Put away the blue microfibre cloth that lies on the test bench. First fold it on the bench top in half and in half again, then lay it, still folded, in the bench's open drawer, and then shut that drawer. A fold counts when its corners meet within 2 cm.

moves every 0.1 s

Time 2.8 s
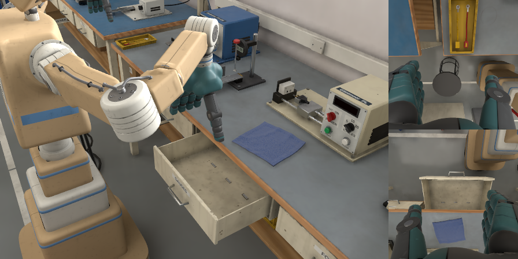C535 R501651484500600501448499586156t500404681i543593684m514593684r486593684l457593684e463598411 L380651738500600500551500414156t500597680i543407683m514407683r486407683l457407683e356571659

R498499496 L499498497
R498496497 L499496497
R498490497e504505502 L499489498e504496500
R498483497e505500502 L498481498e503487500
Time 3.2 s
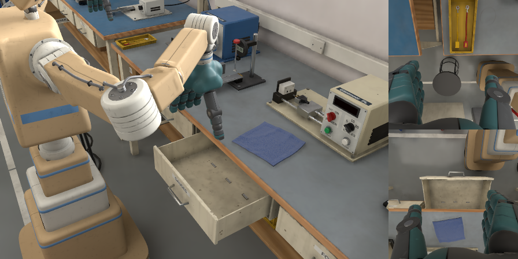C535 R501648484500600501448499586156t500404681i543593684m514593684r486593684l457593684e463598412 L380648738500600500551500414156t500597680i543407683m514407683r486407683l457407683e356570659

R498477496e506499503 L498474497501500499500e502480499
R498473496e507499505 L498468496501500499500e500478498
R499473496e507498505 L498468496501500499500e501479498
R499477497500500500500e507499505 L498472497e502482499
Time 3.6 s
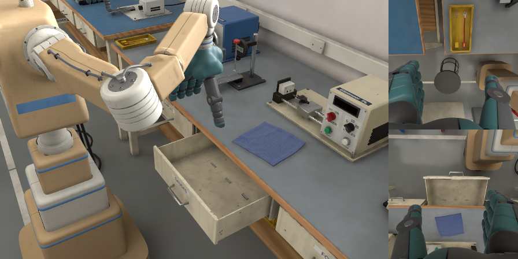C535 R501637484500600501448499586156t500404681i543593684m514593684r486593684l457593684e464592412 L379636737502600501551500414156t500597680i543407683m514407683r486407683l457407683e354559658

R499480497e507500505 L498476497e503484500
R498481497e506499505 L499477498500500499500e503484500
R498479497e506497505 L499475498e503482500
R498477497e506495506 L498473497e502480499
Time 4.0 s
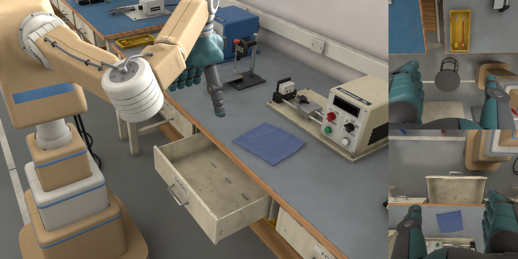C535 R501628484500600501448499586156t500404681i543593684m514593684r486593684l457593684e465587413 L379626737503600501551499414156t500597680i543407683m514407683r486407683l457407683e354550657

R499478497e506495506 L498474497501500500500e503480499
R499483497e505498506 L498479497e503483500
R499490497e505502505 L499487497e504490501
Le505497501
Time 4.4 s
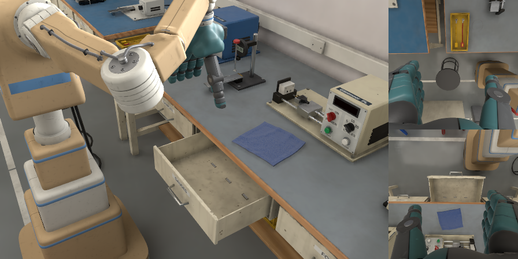C535 R501623484500600501448499586156t500404681i543593684m514593684r486593684l457593684e465582413 L379619737503600502551500414156t500597680i543407683m514407683r486407683l457407683e353541657

L499499498
hold
hold
hold
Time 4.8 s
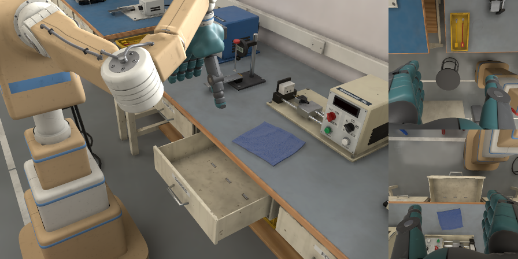C535 R501623484500600501448499586156t500404681i543593684m514593684r486593684l457593684e465582413 L379620737502600501551500414156t500597680i543407683m514407683r486407683l457407683e353541657

hold
R499499499
R499501501502499500500
R499503504503498500500
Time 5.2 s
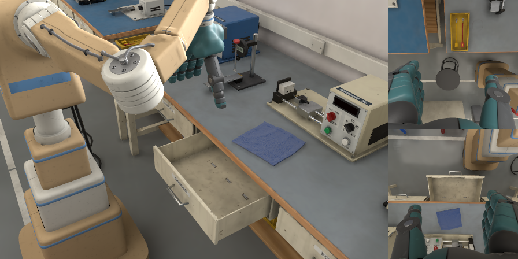C535 R501623485500600502448498585156t500404681i543593684m514593684r486593684l457593684e465583413 L379620737502600501551500414156t500597680i543407683m514407683r486407683l457407683e353541657

R499503505504497500500
R500504509505496500500
R501506511506496500500
R501507514508495499500
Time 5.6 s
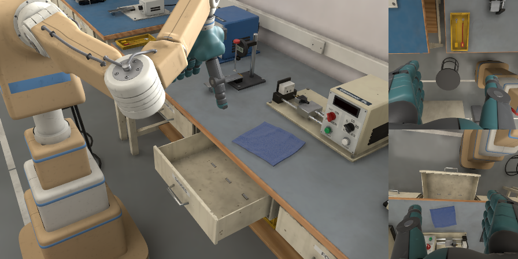C535 R502626491499600510443492582156t500404681i543593684m514593684r486593684l457593684e466586414 L379620737502600501551500414156t500597680i543407683m514407683r486407683l457407683e353541657

R501507516509495499500
R500507518510494499500
R501508521511493499500
R501509523512493498500
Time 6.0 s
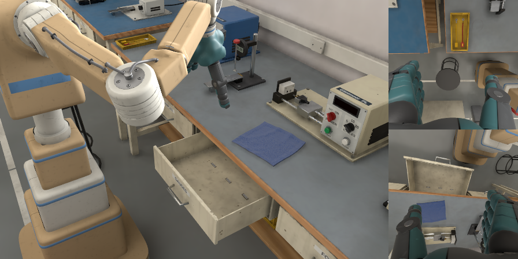C535 R502630500499597524435481574156t500404681i543593684m514593684r486593684l457593684e466591414 L379620737502600502551500414156t500597680i543407683m514407683r486407683l457407683e353541657

R501508525514493497500
R501506527515492497500
R502505528515492496500
R503504529516492495500
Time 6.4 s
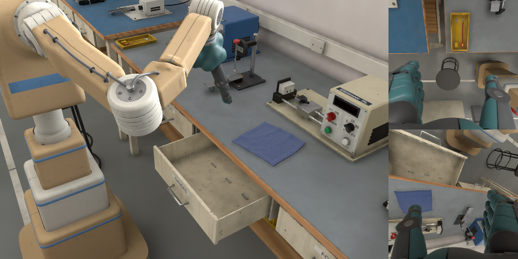C535 R504633513500590544426471561156t500404681i543593684m514593684r486593684l457593684e465597415 L379620737502600502551500414156t500597680i543407683m514407683r486407683l457407683e353541657

R503503530518493494500
R503501530519494493500
R504499530519494492500
R505497530520494491500
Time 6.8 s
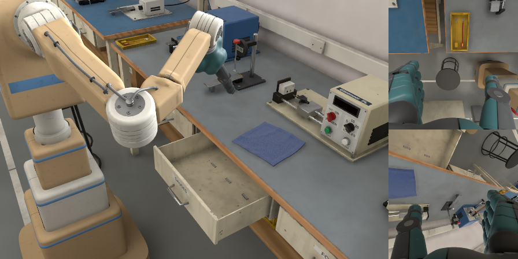C535 R506633527504575566417465544156t500404681i543593684m514593684r486593684l457593684e462605415 L379620737502600501551500414156t500597680i543407683m514407683r486407683l457407683e353541657

R506495529520496490500
R508491526521498489500
R510489523521499487500
R511487519521500486500
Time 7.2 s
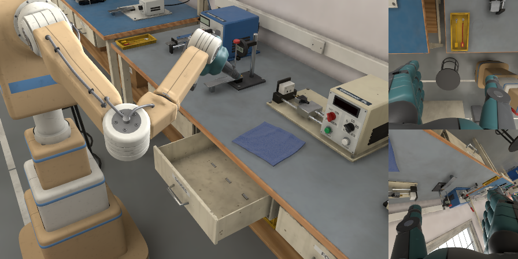C535 R510629539512551585410469531156t500404681i543593684m514593684r486593684l457593684e458615416 L379620737502600501551500414156t500597680i543407683m514407683r486407683l457407683e353541657

R513485516521502485500
R515484511521505484500
R517483506520508483500
R518482499520510483500
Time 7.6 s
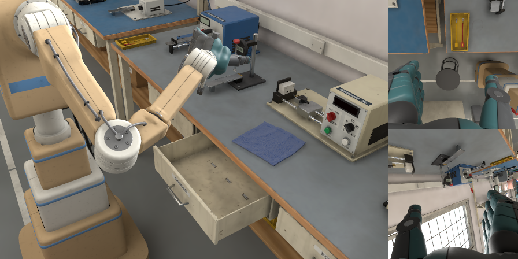C535 R518622544528520594407483532156t500404681i543593684m514593684r486593684l457593684e451626417 L379620737502600501551500414156t500597680i543407683m514407683r486407683l457407683e353541657

R520481492519513482500
R522483485517516482500
R522484478516518482500
R521486470514521482500
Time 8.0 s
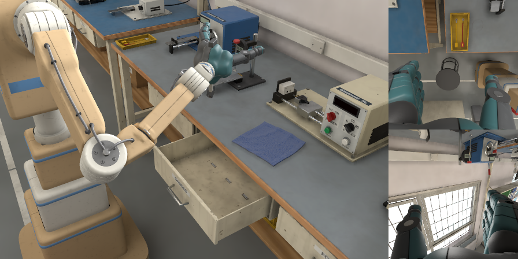C535 R527615537551488585414497551156t500404681i543593684m514593684r486593684l457593684e442636419 L379620737503600501551500414156t500597680i543407683m514407683r486407683l457407683e353541657

R520489462513525483500
R518492454511527484500
R516496446509530485500
R512501439507533486500
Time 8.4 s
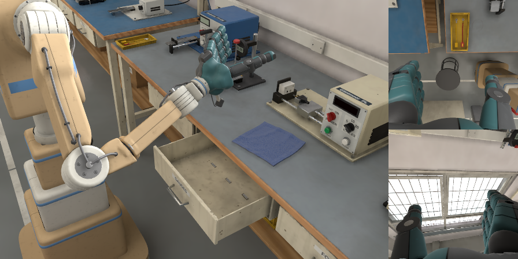C535 R535611517574464557441506581156t500404681i543593684m514593684r486593684l457593684e429645420 L379620737503600501551500414156t500597680i543407683m514407683r486407683l457407683e353541657

R506506433505535488500
R500510428504537491500
R494512425504538494500
R496510429511535499500
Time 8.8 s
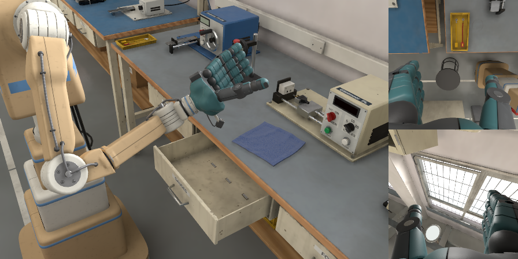C535 R534616486588453511491506599156t500404681i543593684m514593684r486593684l457593684e414652424 L379620737503600501551500414156t500597680i543407683m514407683r486407683l457407683e353541657

R509502447526524504500
R523497472538511507500
R530498492542502508500
R530502504542499509500
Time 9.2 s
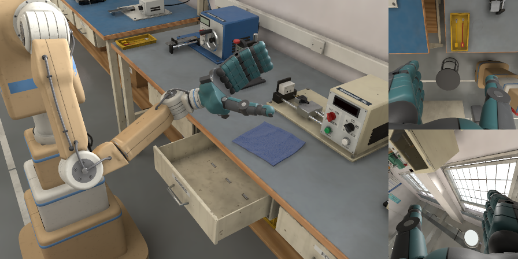C535 R544617475591466477506455589156t500404681i543593684m514593684r486593684l457593684e421658435 L379620737502600501551500414156t500597680i543407683m514407683r486407683l457407683e354542657

R527505512541497510500
R524507521539495512500
R521508530537493514500
R518508539535492515500 L499497497
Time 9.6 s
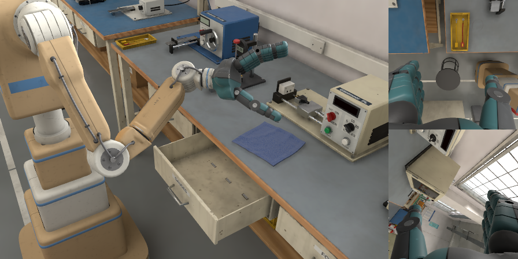C535 R554622486596498473512415552156t500404681i543593684m514593684r486593684l457593684e436659448 L379620737502600502551500414156t500597680i543407683m514407683r486407683l457407683e353541657

R514506547533491515500
R509504554530489516500
R503502559526487517500
R499502560516485519500
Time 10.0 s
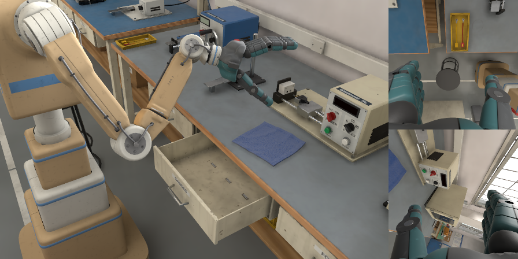C535 R558625511596528494528405517156t500404681i543593684m514593684r486593684l457593684e450656462 L379620737502600502551500414156t500597680i543407683m514407683r486407683l457407683e353541657

R499506552499483520500
R501512537484481518500
R503514524478481514500
R502513518477480511500
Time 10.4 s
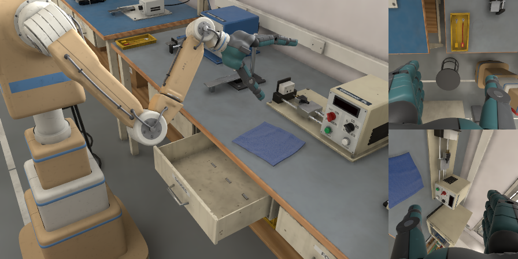C535 R559630527586551509542422546156t500404681i543593684m514593684r486593684l457593684e461650471 L379620737502600501551500414156t500597680i543407683m514407683r486407683l457407683e353541657

R500511516478480509500
R498510516479479509500
R497508517480479509500
R496506516482478508500
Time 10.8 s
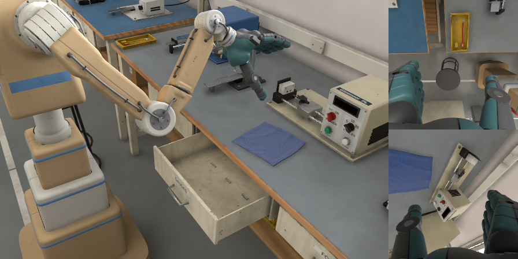C535 R558635536574566516530447579156t500404681i543593684m514593684r486593684l457593684e467645476 L379620737502600501551500414156t500597680i543407683m514407683r486407683l457407683e353541657

R495505515483478507500
R494504513485478506500
R493504512486479506500
R493506507486480506500
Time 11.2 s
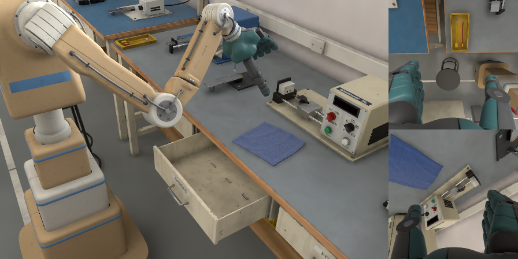C535 R555638542561576521505470595156t500404681i543593684m514593684r486593684l457593684e472640479 L379620737502600501551500414156t500597680i543407683m514407683r486407683l457407683e353541657

R494509503486481506500
R495512498485483506500
R495515493486485506500
R495516491487485506500
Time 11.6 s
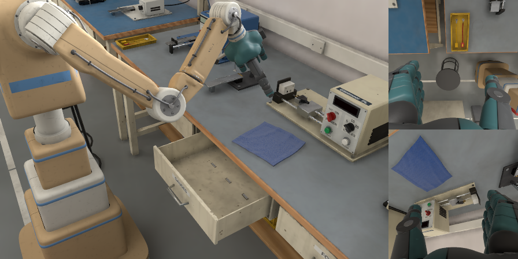C535 R552645541549586517482491598156t500404681i543593684m514593684r486593684l457593684e474638482 L379620738502600501551500414156t500597680i543407683m514407683r486407683l457407683e353541657

R495515490487486506500
R494514490488487506500
R494513491490488506500
R494512491491488505500
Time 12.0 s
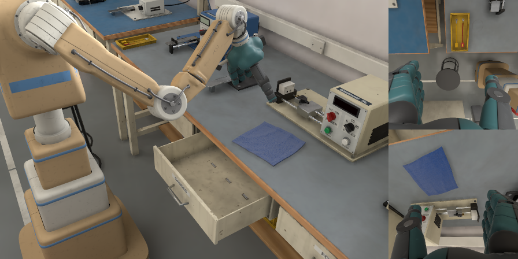C535 R550651538538592511462505593156t500404681i543593684m514593684r486593684l457593684e475636483 L379620737502600501551500414156t500597680i543407683m514407683r486407683l457407683e353541657

R494510491492488505500
R494510491492489506500
R495508492493491505500
R495506494494492504500
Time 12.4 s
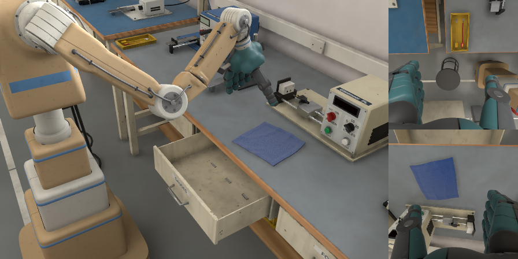C535 R548656535529595506447511584156t500404681i543593684m514593684r486593684l457593684e475636483 L379620737502600501551500414156t500597680i543407683m514407683r486407683l457407683e353541657

R496505494495492504500
R496504495496493504500
R496503495497494503500
R497502495498495503500
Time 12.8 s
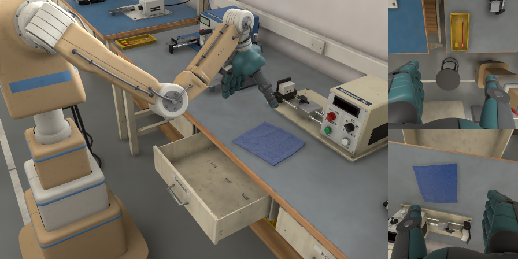C535 R546658533524597503438513577156t500404681i543593684m514593684r486593684l457593684e476635484 L379620737502600501551500414156t500597680i543407683m514407683r486407683l457407683e353541657

R497502495498496502500
R498501497498497501500
R498501498499499501500
R499499498500500501500
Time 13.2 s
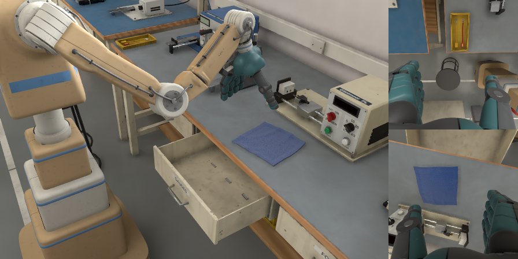C535 R545659532521598502435513575156t500404681i543593684m514593684r486593684l457593684e476635484 L379620737502600501551500414156t500597680i543407683m514407683r486407683l457407683e353541657

R499499498
hold
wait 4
R499497497
hold
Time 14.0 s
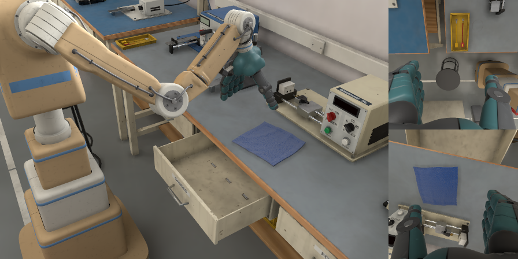C535 R545659532521598502435513575156t500404681i543593684m514593684r486593684l457593684e476635484 L379620737502600501551500414156t500597680i543407683m514407683r486407683l457407683e353541657

hold
hold
R500502499t500505500i500495500m500495500r500495500l500495500
R501505499500500501500t500510500i500490500m500490500r500490500l500490500
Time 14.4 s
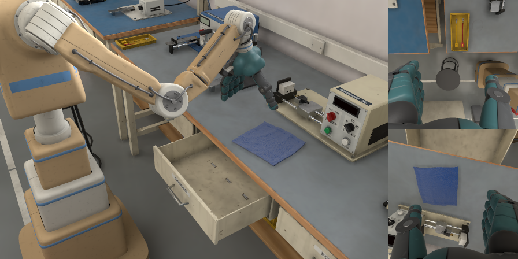C535 R545660532521598502435513575156t500406681i543590684m514590684r486590684l457590684e476635484 L379620737502600501551500414156t500597680i543407683m514407683r486407683l457407683e353541657

R501508498500500502500t500511500i500488500m500488500r500488500l500488500
R501510498500500502500t500510499i500489499m500489499r500489499l500489499
R501512499500500502500t500510499i500489500m500489500r500489500l500489500
R502514499500500503500t500510499i500489500m500489500r500489500l500489500
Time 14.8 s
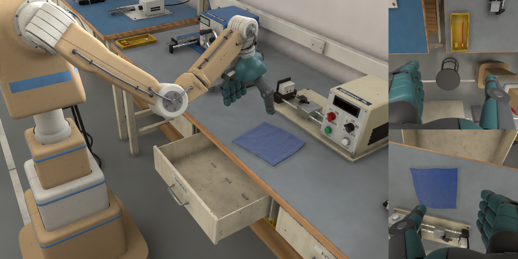C535 R546665532518598501435511575131t500419681i543576684m514576684r486576684l457576684e476636484 L379620737502600501551500414156t500597680i543407683m514407683r486407683l457407683e353541657

R503516498500500504500t500510499i500488500m500488500r500488500l500488500
R503518498500500504500t500511500i500489500m500489500r500489500l500489500
R503518499501500504500t500511500i500489500m500489500r500489500l500489500
R503517499501500504500t500512500i500488500m500488500r500488500l500488500
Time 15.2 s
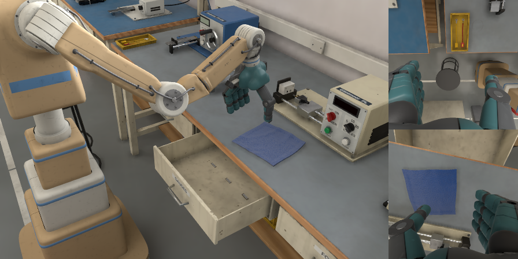C535 R547673532511599502434506575107t500430681i543562684m514562684r486562684l457562684e476635486 L379620737502600501551500414156t500597680i543407683m514407683r486407683l457407683e353541657

R504516498500500504500t500511500i500488500m500488500r500488500l500488500
R503515498500500504500t500511500i500488500m500488500r500488500l500488500
R503513499500500503500t500512500i500488500m500488500r500488500l500488500
R502512499500500503500t500512500i500488500m500488500r500488500l500488500
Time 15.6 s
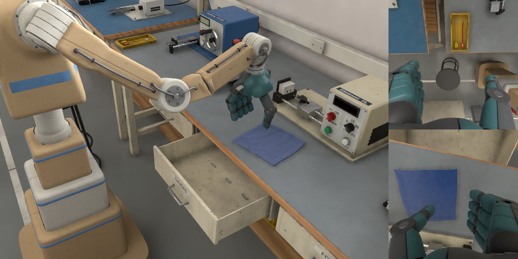C535 R549680532505600501434502575080t500442681i543548684m514548684r486548684l457548684e477633488 L379620737502600501551500414156t500597680i543407683m514407683r486407683l457407683e353541657

R502510499500500503500t500512500i500488500m500488500r500488500l500488500
R501509498501500503500t500512500i500488500m500488500r500488500l500488500
R501507498501500502500t500512500i500494500m500494500r500494500l500494500
R501506498500500501500t500512500i500494500m500494500r500494500l500494500
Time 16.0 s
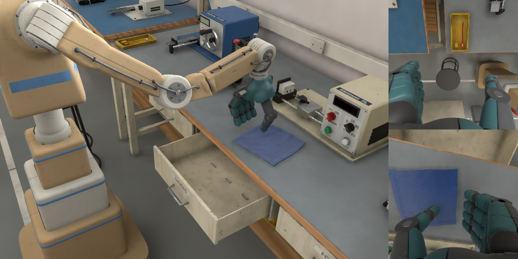C535 R550685532500600501434499575057t500454681i543537684m514537684r486537684l457537684e478631489 L379620737502600501551500414156t500597680i543407683m514407683r486407683l457407683e353541657

R501504499500500501500t500512500i500496500m500496500r500496500l500496500
R501503499500500501500t500505499i500496499m500496499r500496499l500496499
Rt500502500i500498500m500498500r500498500l500498500
R499499498t500502500
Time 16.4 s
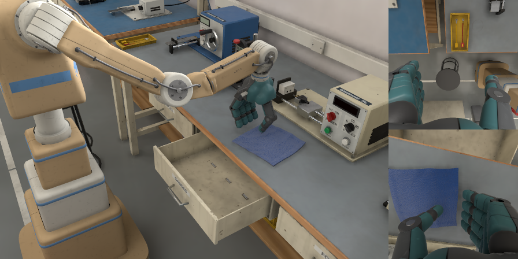C535 R551686532499600501434498575046t500461680i543533683m514533683r486533683l457533683e479630491 L379620738502600501551500414156t500597680i543407683m514407683r486407683l457407683e353541657

Rt500511497i500496499m500496499r500496499l500496499
Rt500502500i500499500m500499500r500499500l500499500
R499499498t500504500i500498500m500498500r500498500l500498500
R497501494t500499501i500502500m500502500r500502500l500502500
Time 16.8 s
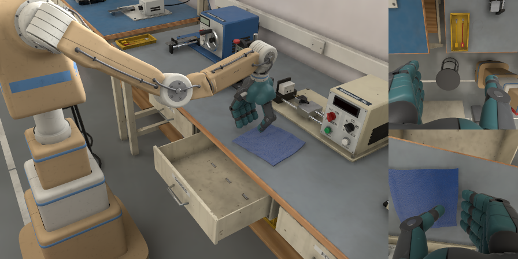C535 R550686532499600501434499575040t500465680i543531683m514531683r486531683l457531683e479630490 L379620737502600501551500414156t500597680i543407683m514407683r486407683l457407683e353541657

R495503491501499501500
R495502492
R498500496
hold
